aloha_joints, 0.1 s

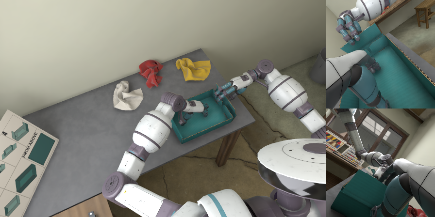R joints 63 35 -29 81 123 -82 -80, 696 -132 843, -10 68 -73, -10 72 68, 77, tips 21 8 153, 30 105 155, 5 105 155. L joints 74 37 -55 101 77 -67 -35, 673 37 760, 1 -2 -100, -13 99 -2, 111, tips 21 8 153, 30 -123 155, 6 -123 153. Torso joints 404. Base. Camera 47 354 2007, 51 -12 -85, -29 -96 -4
[1.285, 0.639, -0.952, 1.755, 1.336, -1.172, -0.618, 0.93, 0.021, 0.008, 0.153, 0.030, -0.123, 0.155, 0.006, -0.123, 0.153, 1.099, 0.614, -0.501, 1.420, 2.141, -1.434, -1.394, 0.65, 0.021, 0.008, 0.153, 0.030, 0.105, 0.155, 0.005, 0.105, 0.155, 0.404, 0.000, 0.000, 0.000]

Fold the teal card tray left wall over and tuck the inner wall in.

[1.283, 0.631, -0.965, 1.736, 1.329, -1.180, -0.623, 0.92, 0.022, 0.007, 0.154, 0.030, -0.123, 0.155, 0.006, -0.123, 0.155, 1.094, 0.604, -0.496, 1.400, 2.187, -1.436, -1.418, 0.64, 0.021, 0.010, 0.153, 0.030, 0.107, 0.155, 0.005, 0.107, 0.155, 0.404, 0.000, 0.000, 0.000]
